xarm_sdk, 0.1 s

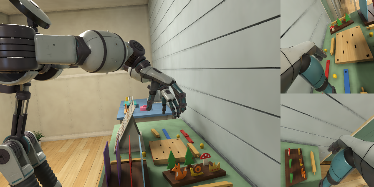R 681 -355 1094, 0 0 -100, 87 -50 0, 119, tips 21 -13 152, 30 130 154, 6 130 155. L 797 256 934, 0 0 -100, -43 90 0, 119, tips 21 14 152, 30 -130 154, 6 -130 154. Base. Camera 555 -1224 1252, 4 99 -11, 100 -5 -9
right.set_servo_cartesian([681.2, -355.5, 1094.0, 179.8, 0.1, 60.1])
right.set_gripper_position(850)
right.move_thumb(21.4, -13.5, 151.9)
right.move_index(29.9, 129.6, 153.6)
right.move_middle(5.8, 130.3, 154.5)
left.set_servo_cartesian([797.3, 255.7, 934.0, -180.0, -0.1, -154.6])
left.set_gripper_position(850)
left.move_thumb(21.4, 13.6, 151.9)
left.move_index(29.9, -129.6, 153.6)
left.move_middle(5.8, -130.2, 154.5)
base.move(0.0, 0.0, 0.0)

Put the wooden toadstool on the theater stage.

right.set_servo_cartesian([685.4, -352.8, 1089.0, 179.8, 0.1, 59.1])
right.move_thumb(21.4, -10.5, 152.9)
right.move_index(29.9, 126.6, 154.6)
right.move_middle(5.8, 127.3, 154.5)
left.move_thumb(21.4, 13.5, 151.9)
left.move_middle(5.8, -130.1, 154.5)
base.move(0.0, -0.1, 0.0)
